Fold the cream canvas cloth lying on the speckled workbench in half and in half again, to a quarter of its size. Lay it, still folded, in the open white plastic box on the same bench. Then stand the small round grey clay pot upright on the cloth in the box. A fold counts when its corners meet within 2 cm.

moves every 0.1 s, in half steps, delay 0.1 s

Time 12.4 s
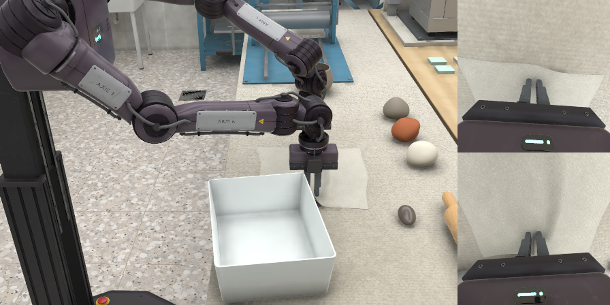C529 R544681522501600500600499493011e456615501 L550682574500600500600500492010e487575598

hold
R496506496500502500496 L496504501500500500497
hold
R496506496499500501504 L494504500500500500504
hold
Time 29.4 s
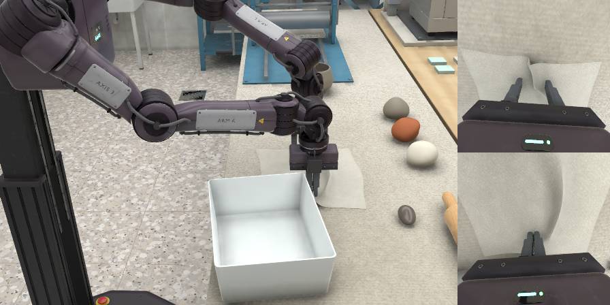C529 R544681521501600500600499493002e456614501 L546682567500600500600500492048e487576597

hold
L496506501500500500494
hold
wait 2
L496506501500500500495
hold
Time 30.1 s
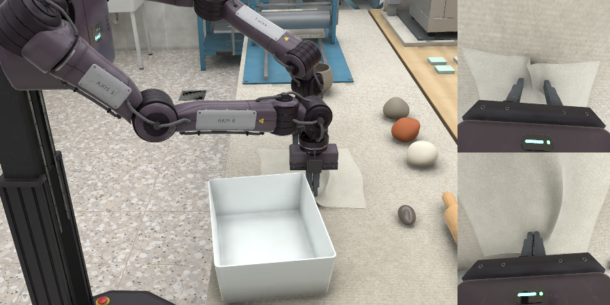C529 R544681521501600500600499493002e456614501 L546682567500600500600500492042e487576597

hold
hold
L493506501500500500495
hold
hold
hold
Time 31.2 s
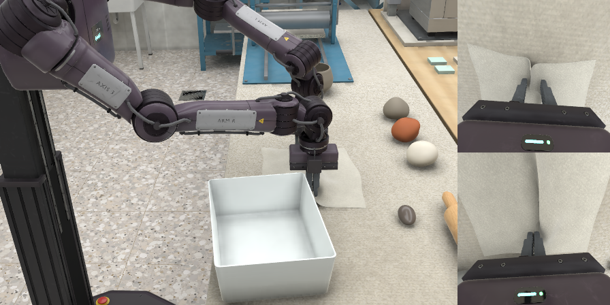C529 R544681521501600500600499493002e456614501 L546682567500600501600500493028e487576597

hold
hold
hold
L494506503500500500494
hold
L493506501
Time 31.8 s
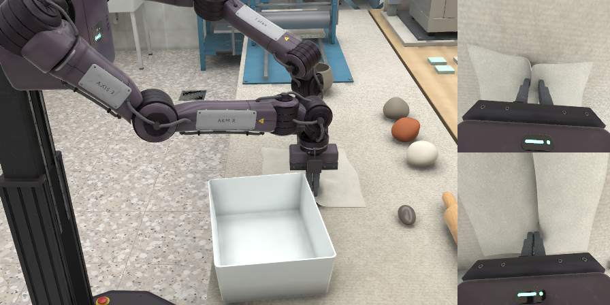C529 R544681521501600500600499493002e456614501 L547682567500600500600500493019e487576597

hold
L493506501500500500494
hold
hold
hold
L493508501500500500496
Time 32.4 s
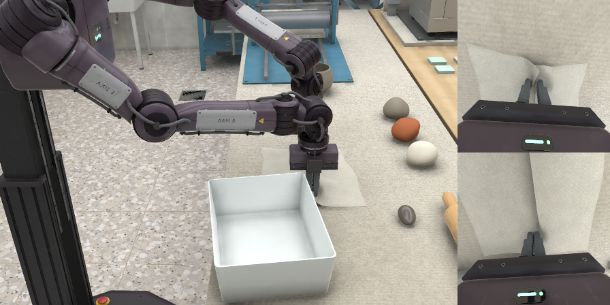C529 R544681521501600500600499493002e456614501 L547682567501600500600499493014e487576598

L493508501500500500504
L493506501499502501509
hold
L493508501500500500497
hold
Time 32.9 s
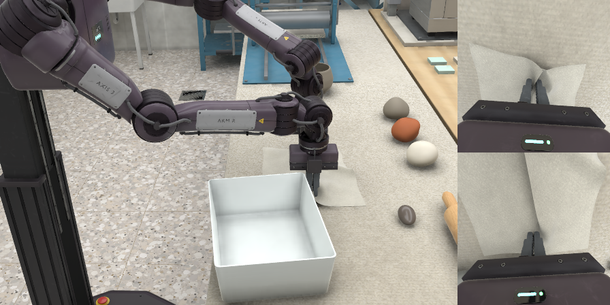C529 R544681521501600500600499493002e456614501 L547682567501600500600499492010e487576598

hold
L493508501501500501504
hold
hold
L493506501499502501495
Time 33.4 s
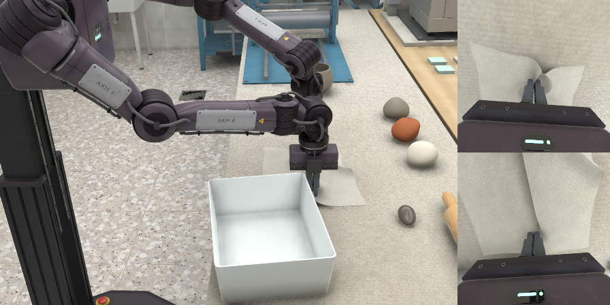C529 R544681521501600500600499493002e456614501 L547682567501600501600499493004e487576598

hold
hold
hold
hold
hold
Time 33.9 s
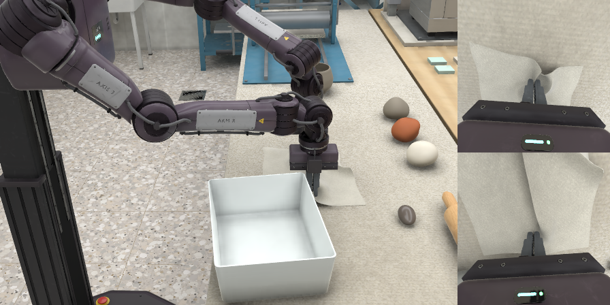C529 R544681521501600500600499493002e456614501 L547682567501600500600499492003e487576598

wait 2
Re507500496
hold
Re513494487
Re516488482
Re519484485
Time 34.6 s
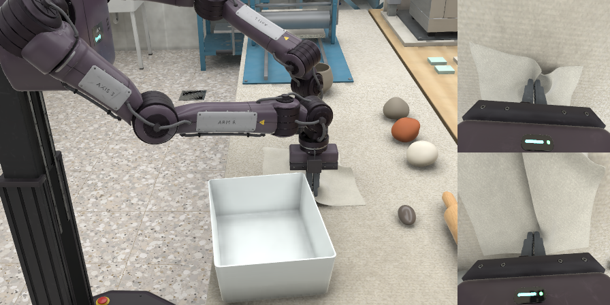C529 R544681521501600500600499493002e456615499 L547682567501600500600499492003e487576598

Re523482486
Re526478486
Re527474488
Re530470488
Re531466489
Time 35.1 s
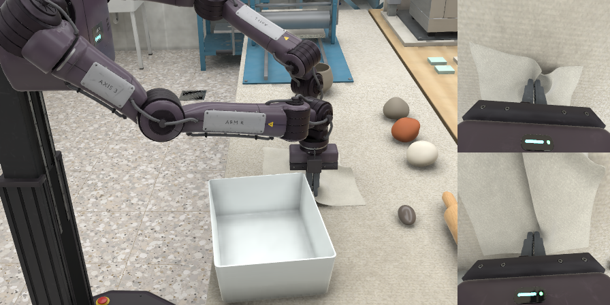C529 R544681521501600500600499493002e461611495 L547682567501600500600499492003e487576598

Re531460492
R496504499e530460493
R496500499 L493502501
R496494499 L493496501
R496484499 L493486501
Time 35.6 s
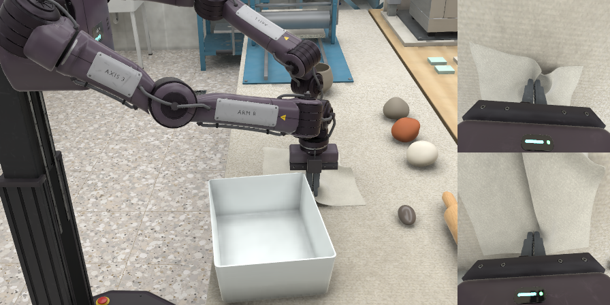C529 R544681521500600500600500493002e467604493 L547682567501600500600499492003e487576598

R494474497 L493474504
R493468498 L494468506e504478504
R493466501 L496470504
R494466500 L496470504
R496466501 L496470504
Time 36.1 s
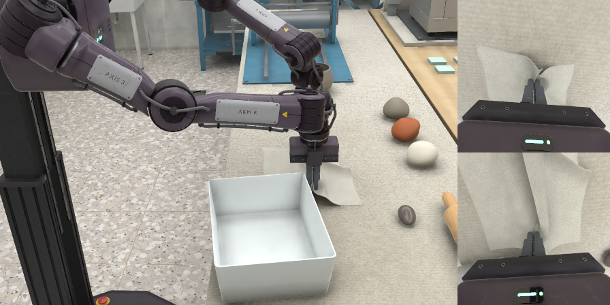C529 R544675521501600500600499493002e466605493 L546676568500600500600500492003e488571602

R496468501 L496472504
R496466501 L496472507
R497466503 L497468508
R497466503 L497468506
R496464504 L497468506
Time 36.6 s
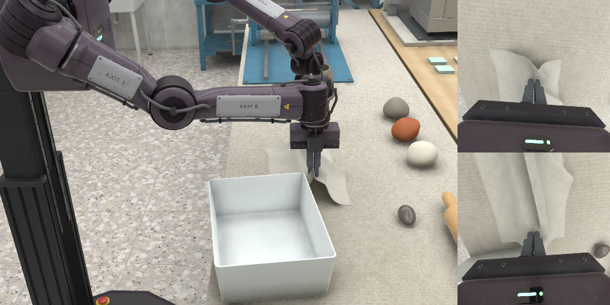C529 R545667522501600500600499493002e467604494 L546668569500600500600500492003e489566606

R494464503 L494470508
R494466503 L497468511
R496466504 L497468514
R496468504 L498470513
R493472504 L498474513
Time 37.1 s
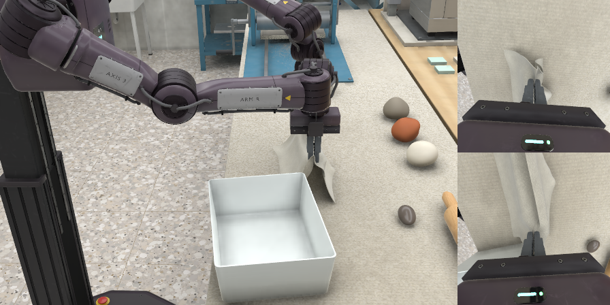C529 R545658523501600501600499493002e468602498 L547659571500600500600500492003e488561610

R493474507 L498476516
R494476511 L498478518
R494478514 L497480523
R494478517 L497480525
R494478520 L500480528
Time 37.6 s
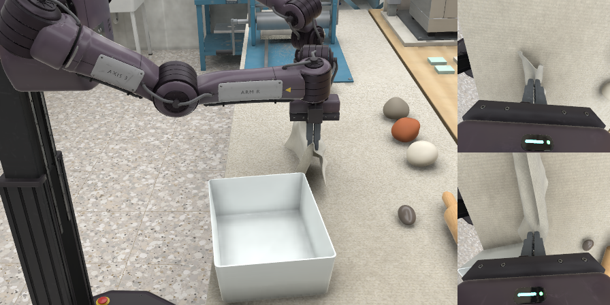C529 R545652527500600501600500493002e468600503 L547653575500600499600500492003e488557614

R494478523 L498482530
R494480525 L498484533
R495482527 L499486534
R497484525 L501490533
R497488520 L498492527
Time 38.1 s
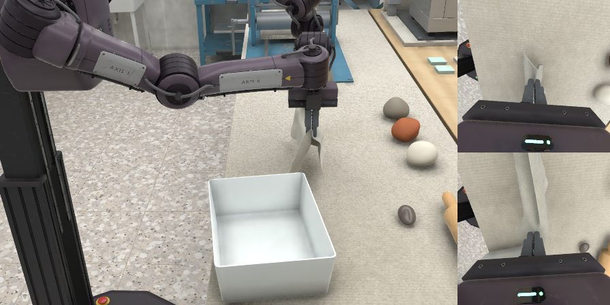C529 R545647534500600501600500493002e468597507 L548649583500600499600500492003e486554619

R496494510 L495494521
L496496515e501496496
hold
L497500506
hold
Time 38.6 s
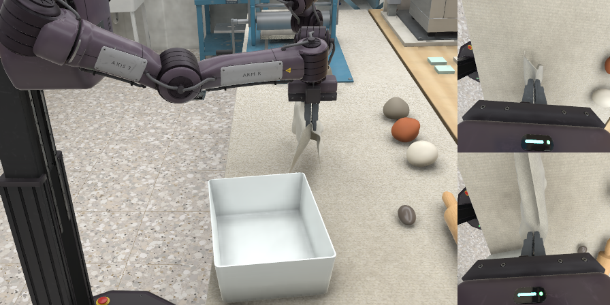C529 R545645538500600501600500493002e469595508 L548647587500600499600500492003e485552622

L497500506
hold
hold
hold
hold
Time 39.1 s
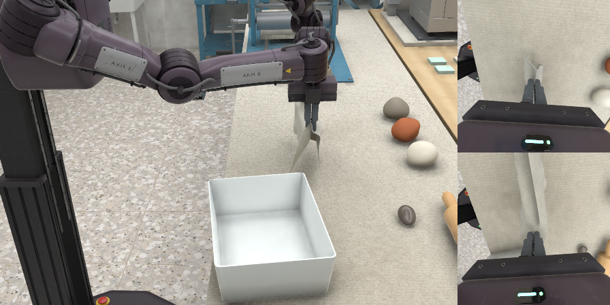C529 R545645538500600501600500493002e469595508 L548647587500600499600500492003e485553622

hold
R494498491
hold
hold
hold
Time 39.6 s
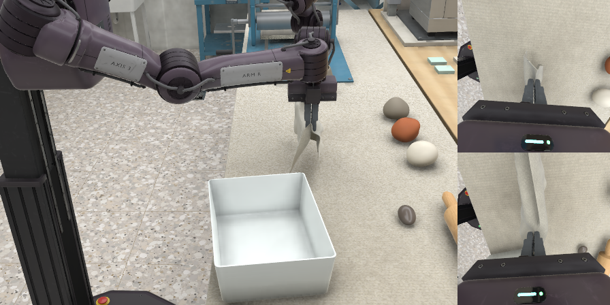C529 R545645538500600501600500493002e469595508 L548647587500600499600500492003e485553622

hold
hold
hold
hold
hold
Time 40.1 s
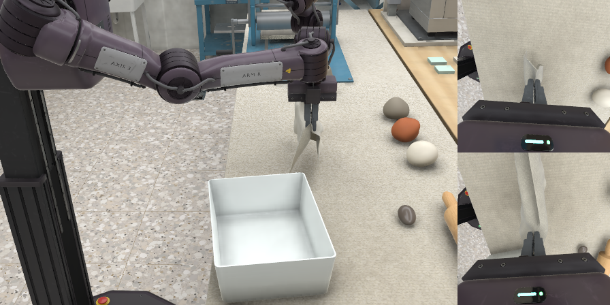C529 R545645538500600501600500493002e469595508 L548647587500600499600500492003e485553622

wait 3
R494500491497496500500 L496502504
R493504493499492499500e503504494 L494504506503498497500
R490508493499488496500 L493508507503498494500
R487510493497482494500e490520496 L491512508503500494500
R485512493496480493500 L489512508503500494500
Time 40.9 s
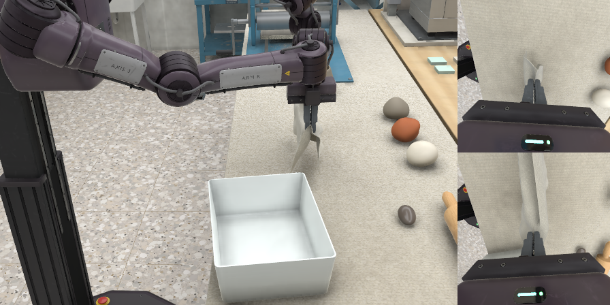C529 R544647538502600501600498499002e468598508 L548648587502600499600498492003e485553624

R482516493496482493500 L486514508502498493500
R483516491496484493500 L484518507503498492500
R483518491497488491500 L483520508503500492500
R482520490496492490500 L483520508502500490500
R480520491496496490500 L483518508503498489500
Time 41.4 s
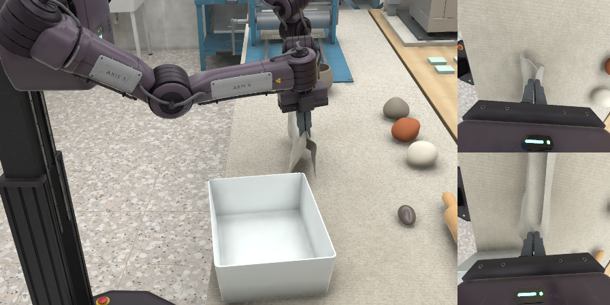C529 R541651539509600500599491514002e463605508 L545652588508600498599492492003e483555630

R479520493497498489500 L481520510503498489500
R478522491496498487500e471540473 L480522508503500486500
R476524493496500487500 L479524507502500484500
R475526494496500484500e470540457 L479526507502498484500e490508518
R475526494497500483500 L476526507503498483500
